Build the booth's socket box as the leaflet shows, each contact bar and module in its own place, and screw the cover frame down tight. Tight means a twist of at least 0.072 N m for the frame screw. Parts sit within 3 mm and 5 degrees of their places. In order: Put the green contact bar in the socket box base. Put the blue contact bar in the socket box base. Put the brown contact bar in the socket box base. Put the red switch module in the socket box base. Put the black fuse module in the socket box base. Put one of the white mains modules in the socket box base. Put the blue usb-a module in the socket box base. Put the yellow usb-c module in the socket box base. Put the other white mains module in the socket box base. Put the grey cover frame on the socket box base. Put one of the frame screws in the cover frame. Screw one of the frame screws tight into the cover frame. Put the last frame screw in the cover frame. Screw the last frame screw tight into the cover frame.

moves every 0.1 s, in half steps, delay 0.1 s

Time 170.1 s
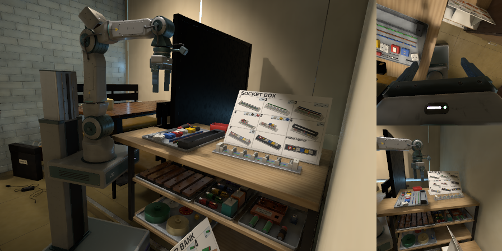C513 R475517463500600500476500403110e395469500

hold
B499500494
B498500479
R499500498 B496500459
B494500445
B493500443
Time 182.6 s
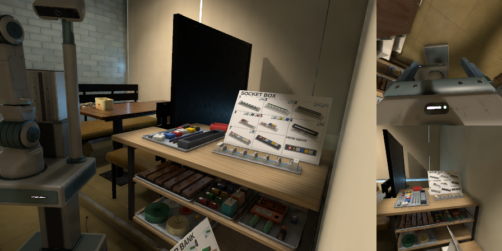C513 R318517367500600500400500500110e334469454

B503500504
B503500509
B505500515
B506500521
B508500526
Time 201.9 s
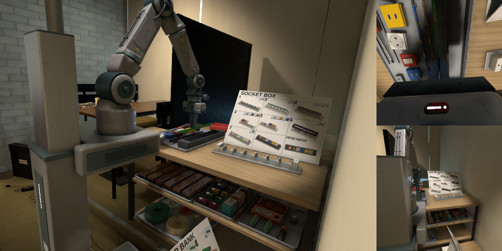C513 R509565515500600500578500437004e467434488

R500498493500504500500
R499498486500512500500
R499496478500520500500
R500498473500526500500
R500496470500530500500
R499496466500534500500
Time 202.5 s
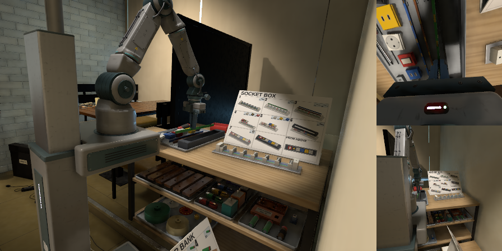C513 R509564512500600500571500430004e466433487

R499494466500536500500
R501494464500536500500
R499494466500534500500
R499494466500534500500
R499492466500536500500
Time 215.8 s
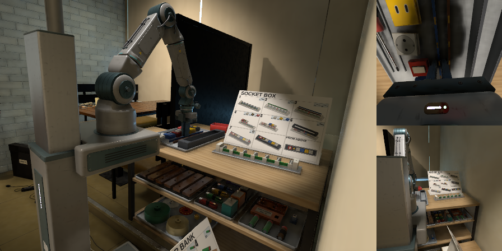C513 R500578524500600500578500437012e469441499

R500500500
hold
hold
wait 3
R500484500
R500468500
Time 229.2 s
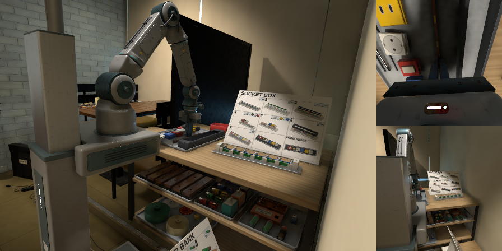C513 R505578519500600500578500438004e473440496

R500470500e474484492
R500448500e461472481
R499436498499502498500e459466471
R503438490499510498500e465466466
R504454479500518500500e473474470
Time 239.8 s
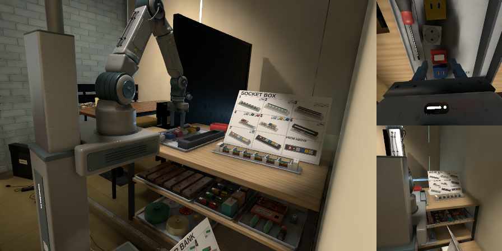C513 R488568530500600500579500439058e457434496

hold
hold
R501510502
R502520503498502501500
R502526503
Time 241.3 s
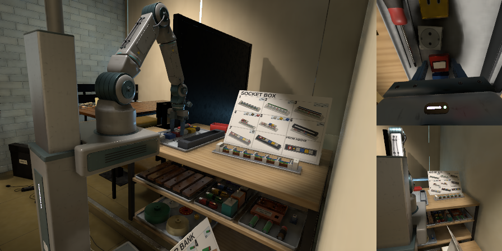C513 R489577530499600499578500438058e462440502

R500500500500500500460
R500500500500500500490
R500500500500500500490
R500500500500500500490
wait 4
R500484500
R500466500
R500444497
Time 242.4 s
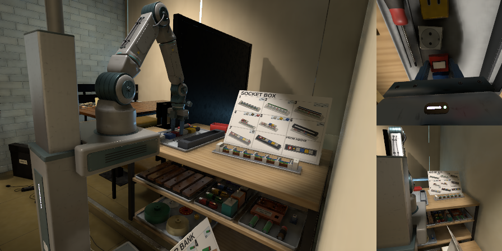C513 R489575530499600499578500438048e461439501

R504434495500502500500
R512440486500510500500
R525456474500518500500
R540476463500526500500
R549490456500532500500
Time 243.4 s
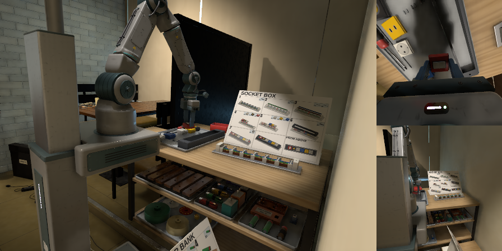C513 R505561515499600500548500412048e461431488

R550496450499536498500
R552496449499536498500
R555496449500538500500
R555498449500538500500
R553500451500536500500
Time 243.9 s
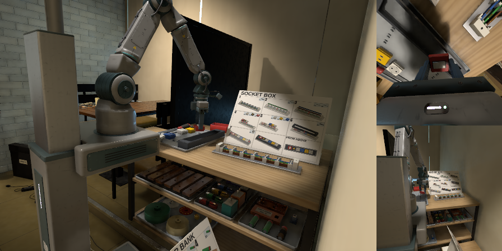C513 R518561502499600500518500402048e466432485

R551500452500536500500
R553500453500536500500
R553500451499536498500
R550498450499536498500
R550496450500538500500
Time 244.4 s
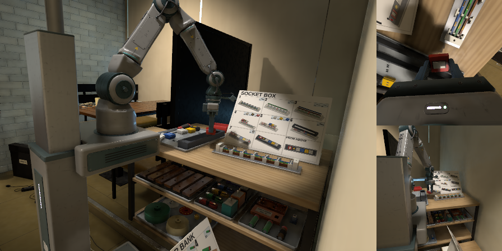C513 R531561490500600500486500401048e473435484

R553496451500538500500e530516503
R553496451500536500500e531518505
R550498453500536500500
R546502458500532500500
R537510463499526498500
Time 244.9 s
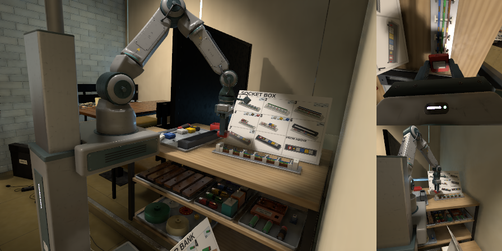C513 R543560477499600500455500411048e481439484

R523518478499516498500
R510524487500508500500
R504518495
R502508499500502500500
hold
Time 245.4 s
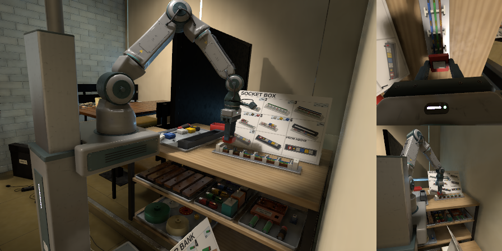C513 R548564473499600500446500416048e487443484

hold
hold
R500502500
R498506501
R498512501
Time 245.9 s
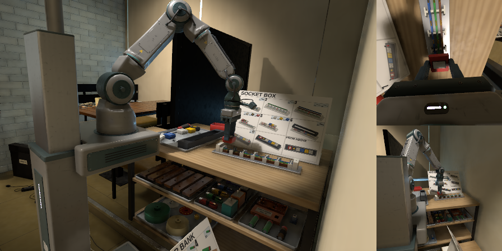C513 R548564473500600500446500416048e487443484

R498514501
R500512500
R500512500
R500512500
R500512500
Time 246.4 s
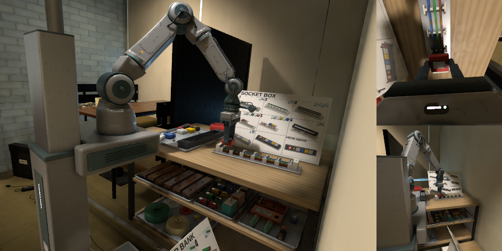C513 R547567473499600500446500416048e489444485

R500510500
R500512500
R500512500
R499512498
R499510498
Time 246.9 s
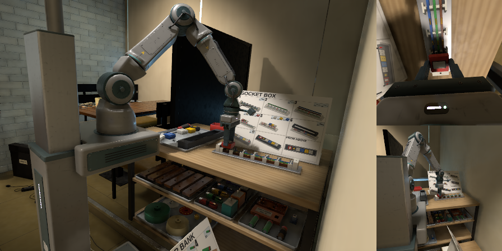C513 R547570473499600500446500416048e490446485

R500510500
R500512500
R498512501
R498510501
R500500500
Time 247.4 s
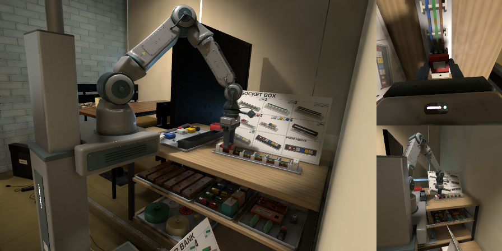C513 R547573473500600500446500416048e492447485

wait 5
R500502500
R500506500
R500508500
R500512500
hold
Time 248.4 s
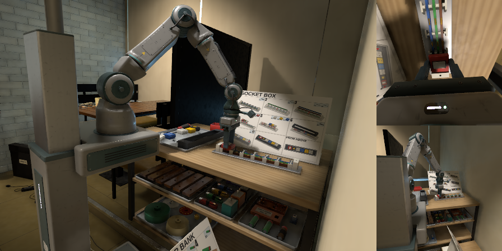C513 R547573473500600500446500416048e492447485

R500514500
hold
hold
R500508500
R500502500500500500515
R500502500500500500507
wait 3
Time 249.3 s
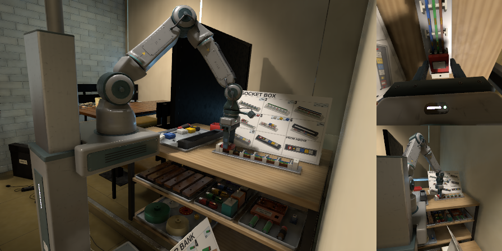C513 R547573473499600500446500416055e492447485

hold
R500484500
R498468501
R496450505500498500500
R494444512500494500500
R488452534500486500500
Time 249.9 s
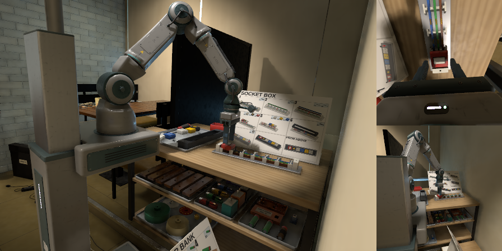C513 R547566474500600500447500415055e489444484

R479468556500478500500
R469486575500472500500
R465496583500468500500
R463502587500466500500
R464504589500466500500
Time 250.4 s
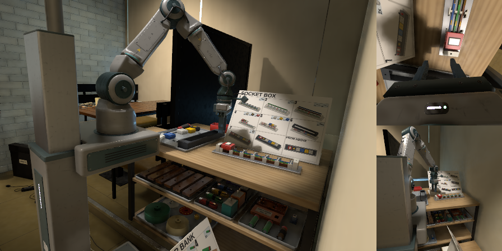C513 R541560490500600500466500406055e480439487

R466502588500466500500
R468500588500466500500
R467500589500466500500
R465502591500466500500
R464502592500466500500
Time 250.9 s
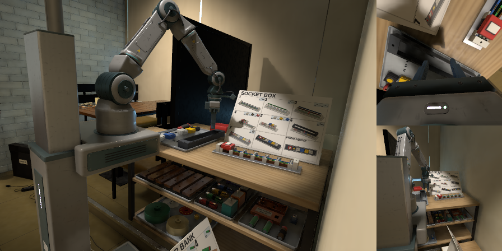C513 R532561512500600500495500400055e473440494

R464500592501466502500
R465498591501466502500
R467498589500464500500
R466500592500464500500
R466502595500466500500
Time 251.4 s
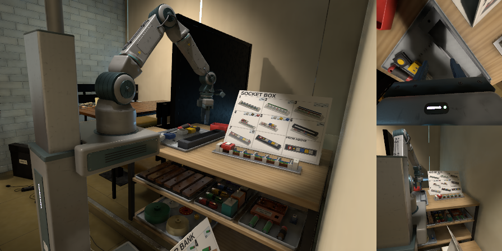C513 R525561533500600500523500403055e469442501

R468502594502466499500
R467502589502466499500e483522538
R466504588500468500500
R466510582500470500500
R475522563501476502500
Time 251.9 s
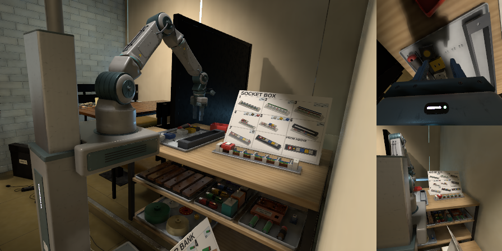C513 R516561558500600499552499415055e465448510

R484532539501482502500
R493538518
R496536505
R499524498
R500510497502500499500
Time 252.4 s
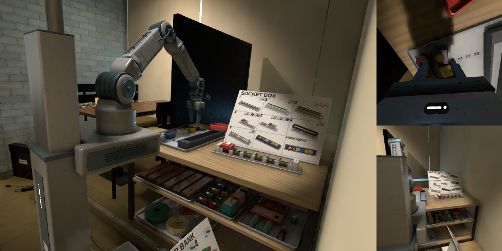C513 R513569565499600499561500421055e466454516

hold
hold
hold
R506506501500502500500
R508514501500504500500
R508522501500504500500
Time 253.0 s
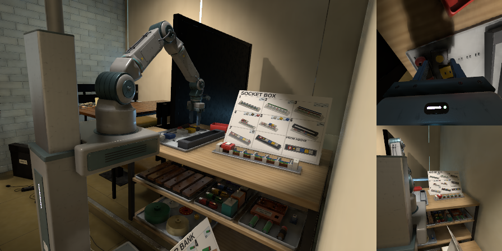C513 R513570565500600500561500421055e467455517

R503524500
R500522500
R497518500
R499514498
R499510498
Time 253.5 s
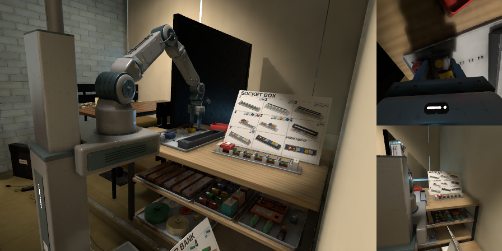C513 R514576565500600500559500420055e468458519

hold
hold
R500500500500500500460
R500500500500500500460
R500500500500500500490
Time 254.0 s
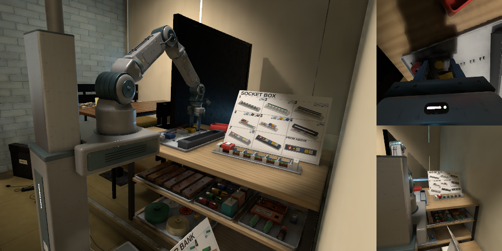C513 R514577565500600500559500420049e469458519

R500500500500500500490
R500500500500500500490
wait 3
R500484500
R498468501
R500446500
R502436496500502500500
R511438482500508500500
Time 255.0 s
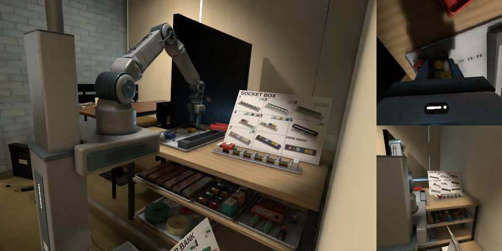C513 R513572565500600500559500420048e467456517

R516452461498514501500
R528472437498522501500
R536486421500526500500
R540496413500530500500
R538496414500530500500
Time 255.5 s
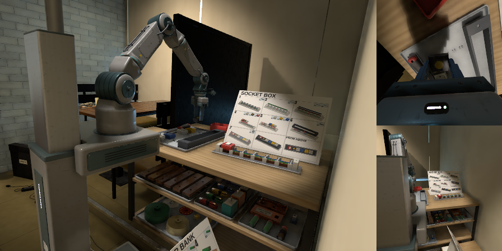C513 R518561554500600500548500412048e467447509

R540496416500530500500
R541496417499530498500
R542496416500530500500
R540498413500530500500
R540500410500530500500
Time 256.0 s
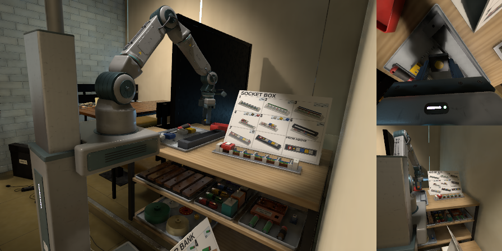C513 R528560533500600500523500403048e471443501

R540500410500530500500
R538500414498530501500
R538498414497530500500e518500481
R540498416499530498500e518500481
R540498416500532500500e523502478
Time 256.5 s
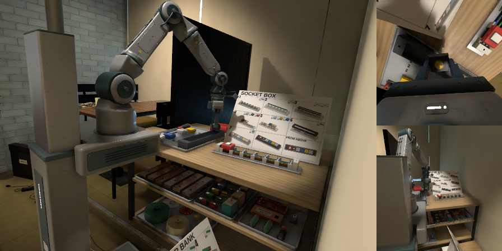C513 R538560511500600500497500400048e476441494

R538498414500532500500e527502475
R537498413500530500500e527502475
R537498413500530500500
R538498414500530500500
R541498415500530500500
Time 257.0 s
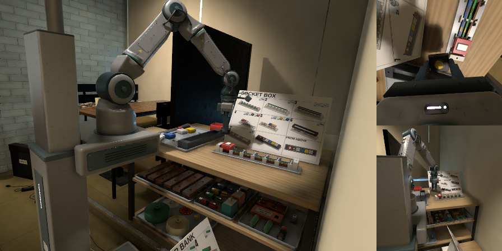C513 R547560489500600500470500404048e482441488

R538496417499530498500
R532500426499526498500
R527508440500522500500
R519520461500514500500
R510524480
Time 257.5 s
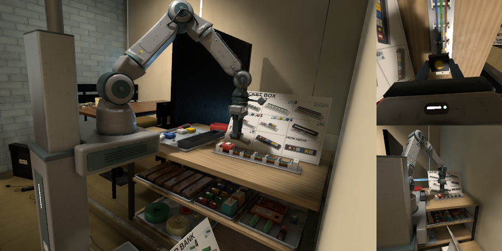C513 R555560471500600500450500413048e490444482

R501518494
hold
hold
hold
R502502499500502500500
R503506498500504500500
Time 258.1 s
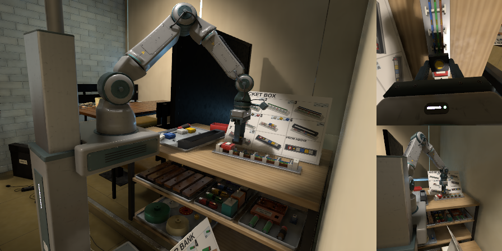C513 R557564467500600500447500416048e493446482

R503510498500504500500
R502512499
R500512500
R500512500
R500512500
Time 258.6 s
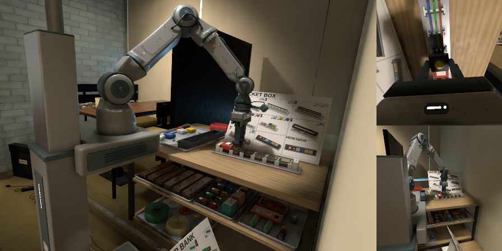C513 R557566467500600500445500417048e494447482

R500512500
R498510501
R498510501
R500510500
R500512500
